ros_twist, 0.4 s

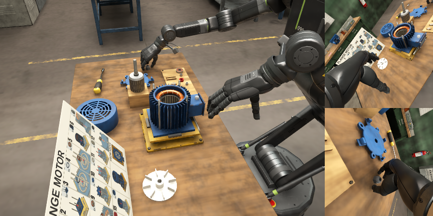R 618 -448 15, 14 -31 -94, 91 42 0, 25, tips 15 19 124, 15 75 125, 6 43 74, -10 40 66, -22 39 60. L 476 294 282, 0 0 -100, -91 42 0, 96, tips 15 11 124, 21 -102 126, 4 -105 125, -12 -105 121, -28 -103 103. Base. Camera 746 740 702, -13 -76 -64, -98 18 -1

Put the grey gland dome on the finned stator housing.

right_twist: {linear: {x: 0.000, y: 0.000, z: 0.000}, angular: {x: 0.00, y: 0.00, z: 0.00}}
right_gripper: {position: 0.008}
right_thumb: {thumb_x: 0.000, thumb_y: 0.030, thumb_z: 0.000}
right_index: {index_x: 0.000, index_y: -0.032, index_z: 0.001}
right_middle: {middle_x: 0.000, middle_y: 0.000, middle_z: 0.000}
right_ring: {ring_x: 0.000, ring_y: 0.000, ring_z: 0.000}
right_little: {little_x: 0.000, little_y: 0.000, little_z: 0.000}
left_twist: {linear: {x: 0.000, y: 0.000, z: 0.000}, angular: {x: 0.00, y: 0.00, z: 0.00}}
left_gripper: {position: 0.096}
left_thumb: {thumb_x: 0.000, thumb_y: 0.000, thumb_z: 0.000}
left_index: {index_x: 0.000, index_y: 0.000, index_z: 0.000}
left_middle: {middle_x: 0.000, middle_y: 0.000, middle_z: 0.000}
left_ring: {ring_x: 0.000, ring_y: 0.000, ring_z: 0.000}
left_little: {little_x: 0.000, little_y: 0.000, little_z: 0.000}
cmd_vel: {linear: {x: 0.000, y: 0.000}, angular: {z: 0.000}}
